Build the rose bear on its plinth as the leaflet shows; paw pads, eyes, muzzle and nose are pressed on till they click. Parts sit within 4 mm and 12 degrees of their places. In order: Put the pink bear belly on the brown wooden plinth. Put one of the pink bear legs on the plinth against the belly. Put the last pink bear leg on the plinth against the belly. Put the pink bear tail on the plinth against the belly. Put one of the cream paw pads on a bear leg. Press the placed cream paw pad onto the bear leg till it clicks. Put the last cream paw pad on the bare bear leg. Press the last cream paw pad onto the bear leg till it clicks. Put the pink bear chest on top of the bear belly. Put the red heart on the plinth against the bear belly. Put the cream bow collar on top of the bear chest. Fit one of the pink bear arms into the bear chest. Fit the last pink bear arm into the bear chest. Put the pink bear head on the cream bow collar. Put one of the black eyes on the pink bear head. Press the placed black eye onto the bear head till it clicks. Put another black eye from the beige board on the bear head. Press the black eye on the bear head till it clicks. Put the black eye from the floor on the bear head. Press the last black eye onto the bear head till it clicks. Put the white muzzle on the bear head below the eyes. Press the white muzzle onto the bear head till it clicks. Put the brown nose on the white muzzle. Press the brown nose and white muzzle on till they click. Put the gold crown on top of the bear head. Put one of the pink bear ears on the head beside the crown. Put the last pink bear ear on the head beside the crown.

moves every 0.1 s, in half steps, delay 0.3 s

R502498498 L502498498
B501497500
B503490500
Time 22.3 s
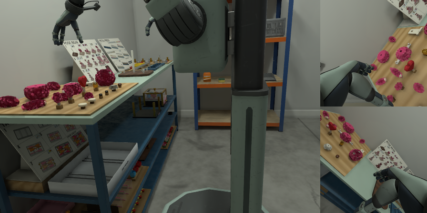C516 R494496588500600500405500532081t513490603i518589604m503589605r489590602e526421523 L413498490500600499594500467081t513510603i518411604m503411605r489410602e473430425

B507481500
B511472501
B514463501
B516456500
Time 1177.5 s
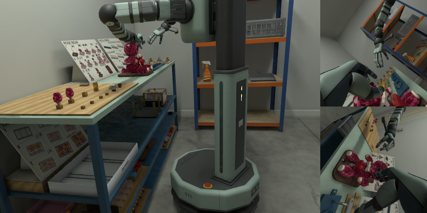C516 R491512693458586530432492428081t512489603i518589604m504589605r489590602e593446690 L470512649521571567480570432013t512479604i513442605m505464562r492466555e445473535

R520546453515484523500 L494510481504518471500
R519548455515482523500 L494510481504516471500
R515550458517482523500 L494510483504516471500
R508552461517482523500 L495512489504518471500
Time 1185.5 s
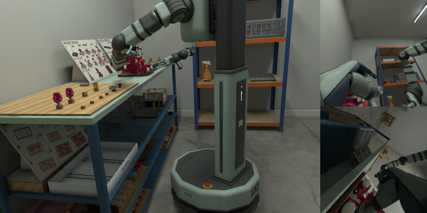C516 R493550664408531523476500403059t512491603i513588604m505537562r492534556e552473683 L468520641586521546512580442013t512479604i513442605m505464562r492466555e453505547

R488506503t500510500i500490500e507510503
R484506501t500510500i500489500e507508503
R484504503t500511500i500489500e502508502
R488510503t500509500i500492500e500514500
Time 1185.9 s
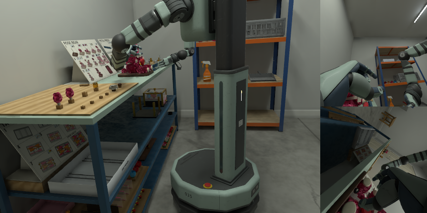C516 R491551665408530523476500403035t513507605i513572605m505537562r492534556e554474685 L468520641586521546512581442013t512479604i513442605m505464562r492466555e453505547

R484504501t500508500i500495500
R484504503t500503500i500496500
R488506503
R488504503t500504499i500492499m500500498r500500498
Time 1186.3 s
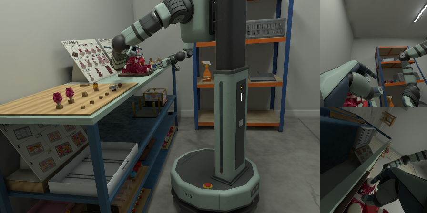C516 R487553665408531523476500403017t513518605i513560606m505537562r492534556e555476685 L468520641586521546512580442013t512479604i513442605m505464562r492466555e453505547

R490504500t500501499i500498499m500499500r500499500
R496502499t500501500i500501500m500500501
R498500500i500503500m500500501r500500501
R500500500
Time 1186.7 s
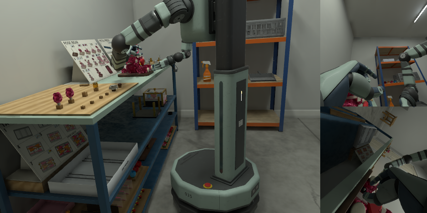C516 R484554666408531523476500403011t513522605i513555605m505537562r492534555e554477684 L468520641586521546512580442013t512479604i513442605m505464562r492466555e453505547

hold
R502500500
hold
hold
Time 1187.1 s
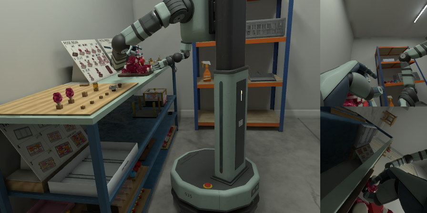C516 R483554666408531523476500403010t513523605i513555605m505537562r492534556e553478684 L468520641586521546512580442013t512479604i513442605m505464562r492466555e453505547

R498500500
R494500501
R492500502
R490502502
R490502502
R490500502
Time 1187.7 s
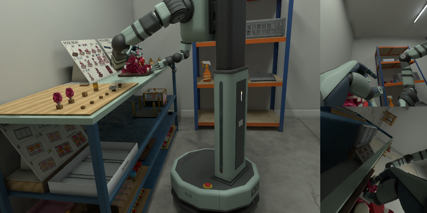C516 R482555667408531523476500403010t513523605i513555605m505537562r492534556e553478684 L468520641586521546512580442013t512479604i513442605m505464562r492466555e453505547

R492500502
R496500501
hold
hold
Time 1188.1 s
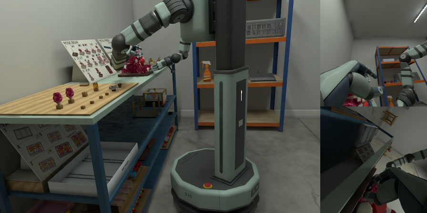C516 R479555668408531523476500403010t513523605i513555605m505537562r492534556e552479683 L468520641586521546512580442013t512479604i513442605m505464562r492466555e453505547

hold
Rt500504500i500498500
Rt500505500i500497500
Rt500505500i500496500
Rt500505500i500496500
Rt500503500i500498500
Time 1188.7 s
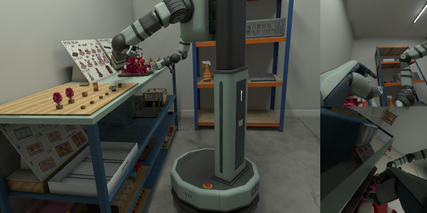C516 R478556668408531523476500403010t513524605i513555605m505537562r492534556e552480683 L468520641586521546512580442013t512479604i513442605m505464562r492466555e453505547

Rt500504499i500497499r500500499
Rt500505498i501495498m500500497r500500497
Rt500507498i501493498
hold
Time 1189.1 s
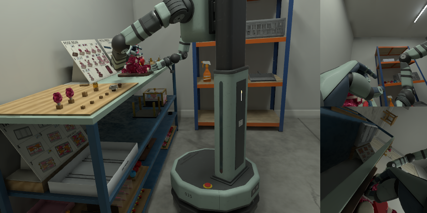C516 R478556668408531523476500403004t513528605i513553606m505537562r492534556e552480683 L468520641586521546512580442013t512479604i513442605m505464562r492466555e453505547

Rm500500497r500500498
Rr500500498
Rm500500497r500500498
hold
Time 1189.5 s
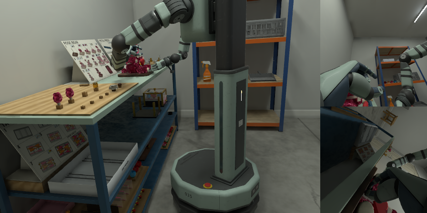C516 R478556668408531523476500403003t513529605i513552605m505537560r492534553e552480683 L468520641586521546512580442013t512479604i513442605m505464562r492466555e453505547

R503498497
R507494496t501506498r500501499 L504498499
R513488495 L506498499
R517480492498496500500 L506498499
R520470489492492502500 L506500501
R524458487486486503500 L509500502
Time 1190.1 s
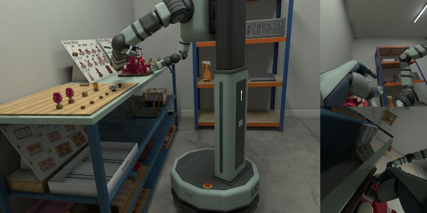C516 R479555667408531523476500403003t513529605i513552605m506537556r492534550e552479683 L468520641586521546512580442013t512479604i513442605m505464562r492466555e453505547

R523452485482482504500e528480516 L509500504
R517454482480478504500e535492519 L509500504
R512458481480476504500e532506515 L509500502
R506464480480476504500e527512512 L509498502
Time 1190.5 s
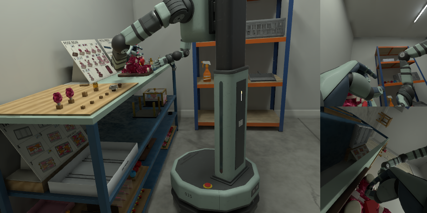C516 R483549665406531515482494402003t513529604i513552605m506537556r492535550e554475684 L469520642586521546512580442013t512479604i513442605m505464562r492466555e453505547

R504466481479476505500e524526509 L509498502
R504468481479476505500e522532507 L509502502
R504468483479476505500e519536504 L509500502
R504470481479476505500e516544500 L508502500
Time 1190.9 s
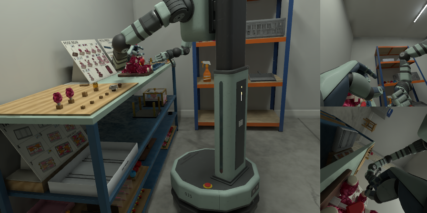C516 R486540660404529495499479402003t513529604i513552605m506537556r492535550e561474688 L471521643586521546512580442013t512479604i513442605m505464562r492466555e453505548

R500470482480476504500e514548497 L508500500
R496472482480476504500e508558492 L508502500
R488470484479476505500e501568485 L507500503
R482472483479476505500e492580475 L507498503
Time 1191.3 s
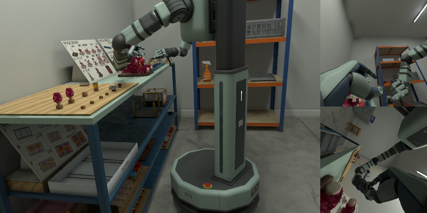C516 R486533656407523472518463409003t513529604i513552605m506537556r492535550e566480689 L472521643586521546512580442013t512479604i513442605m505464562r492466555e453504549

R480478484482478504500e491580467 L506498501
R483482487484484503500 L506498501
R490486490488488503500
R492488492493492504500 L506498499
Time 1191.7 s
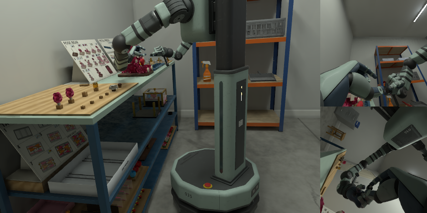C516 R484526652413514452535450421003t513529604i513552605m506537556r492535550e566494687 L473522644586521546512580442013t512479604i513442605m505464562r492466555e453505549

R495490495495494503500 L504498499
R499494494496496501500
R501496496498498500500 L504498499
hold
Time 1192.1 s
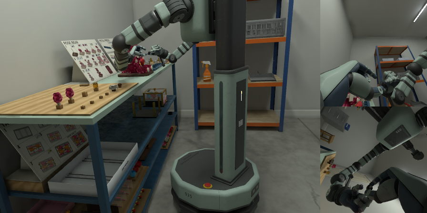C516 R481523649418508443544444430003t513529604i513552605m506537556r492535550e564505680 L474522644586521546512580442013t512479604i513442605m505464562r492466555e453505549

hold
hold
hold
hold
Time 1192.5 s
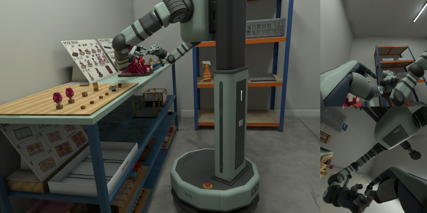C516 R480523649420506441546443432003t513529604i513552605m506537556r492535550e563507679 L474522644586521546512580442013t512479604i513442605m505464562r492466555e453505549

R501496496
hold
hold
R503498497
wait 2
L504500501t500498500i500502500
L509500502t501492498i501508498m500500498r500500499
L511500504t500501500i500499500m500499500r500501500
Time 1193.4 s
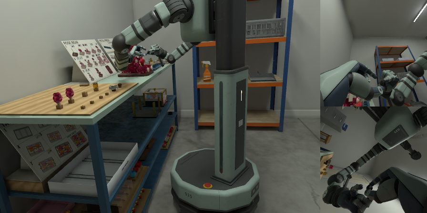C516 R480523649420506441546443432003t513529604i513552605m506537556r492535550e563507679 L474522644586521546512580442013t512479604i513442605m505464562r492466555e453505549

L511500506t501494499i501506499m500500499r500500499
L513502505t500503501i499497501m500500501r500500501
L513502505t500498500i500502500r500499500
L511500504t500503501i499497501r500500501
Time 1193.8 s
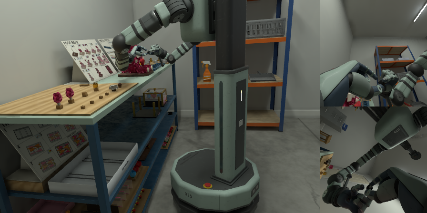C516 R480523649420506441546443432003t513529604i513552605m506537556r492535550e563507679 L475522645586521546512580442007t513475603i513447604m505464561r492466555e453505550

L507500503
hold
hold
hold
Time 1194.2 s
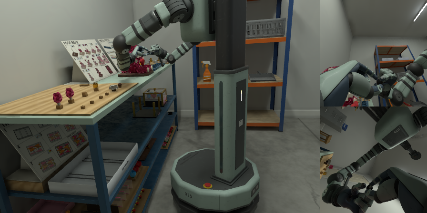C516 R480523649420506441546443432003t513529604i513552605m506537556r492535550e563507679 L478522646586521546512580442008t513475604i513446605m505464562r492466555e454505551

hold
L503498497
L503496497
hold
L503498497
L503498497
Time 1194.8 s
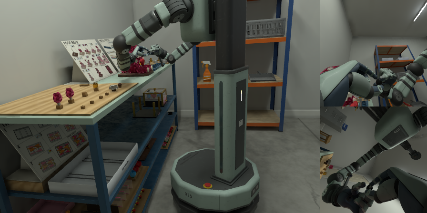C516 R480523649420506441546443432003t513529604i513552605m506537556r492535550e563507679 L478523647586521546512580442010t513477604i513444605m505464562r492466556e454505551

hold
hold
hold
L500498500
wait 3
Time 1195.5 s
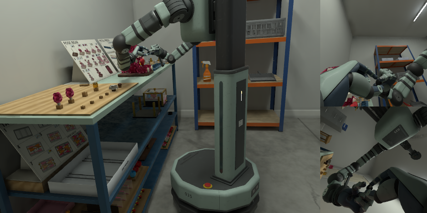C516 R480523649420506441546443432003t513529604i513552605m506537556r492535550e563507679 L478522646586521546512580442010t513477604i513444605m505464562r492466556e454505551

L503498497
hold
hold
hold
Lt500497500i500504500
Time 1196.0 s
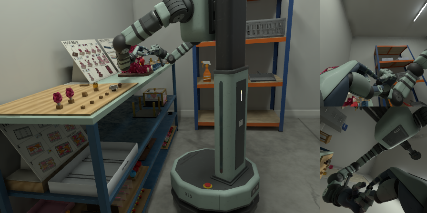C516 R480523649420506441546443432003t513529604i513552605m506537556r492535550e563507679 L478522646586521546512580442010t513477604i513444605m505464562r492466556e454505551

Lt500495500i500505500
Li501506500
Lt500496500i501506500
Lt500499500i500502500
Lt500495499i500506498m500500499r500500499
Lt500494498m500500497r500500497
Lt500492498i501508498
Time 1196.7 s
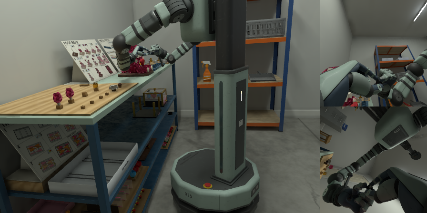C516 R480523649420506441546443432003t513529604i513552605m506537556r492535550e563507679 L478522646586521546512580442005t513473605i513449606m505464562r492466556e454505551

Li501507498m500500497
Lm500500497r500500498
Lr500500498
Rt501503499i501497499 Lm500500498r500500498
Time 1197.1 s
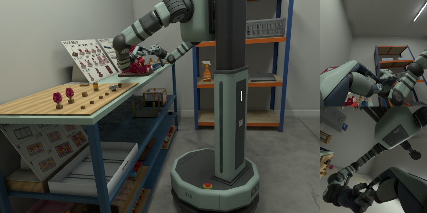C516 R480523649420506441546443432003t513529604i513552605m506537556r492535550e563507679 L478522646586521546512580442004t513473605i513450606m505463560r492466553e454505551

Rt500501500i500499500
Rt500499500i500501500
Lt501493498m500500499r500499499
Rt500499500i500501500
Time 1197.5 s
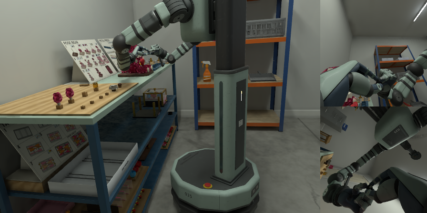C516 R480523649420506441546443432003t513529604i513552605m506537556r492535550e563507679 L478522646586521546512580442004t513473605i513450606m505463557r492466551e454505551

Rt500499500i500502500
Rt500495500i500505500
Rt500496500
Rt500495500i500502500m500500502r500499502
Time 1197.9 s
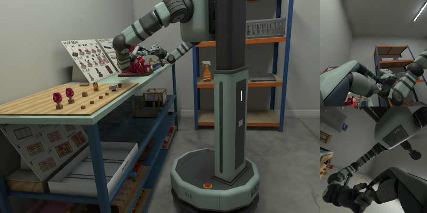C516 R480523649420506441546443432005t513527605i513553605m506537556r492535550e563507679 L478522646586521546512580442004t513473605i513450606m505463556r492465550e454505551

Rm500500504r500499504
Rm500500505r500499504
Rm500500502r500500503
Rm500500502r500500502
